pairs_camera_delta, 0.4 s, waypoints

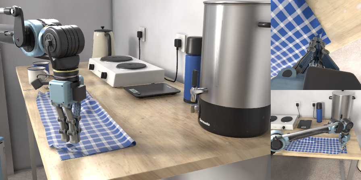R -174 122 859, 1 96 27, -41 25 -88, 0. Camera 1273, 0 -96 -26

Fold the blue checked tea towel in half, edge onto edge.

position x=+0 y=+0 z=-4 rotation rx=-0.3 ry=-9.8 rz=-2.3 grip=+38
